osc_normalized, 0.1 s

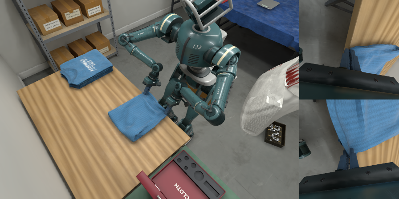R 339 -129 818, 50 0 -86, 86 -2 50, 6. L 342 91 816, 51 -1 -86, 86 1 51, 5. Base. Camera 880 540 1871, -40 -46 -80, -76 65 0

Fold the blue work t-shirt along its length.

[0.000, 0.000, 0.000, 0.000, 0.000, 0.000, 0.88, -0.005, 0.000, 0.003, 0.000, 0.000, 0.000, 0.89, 0.000, 0.000, 0.000]
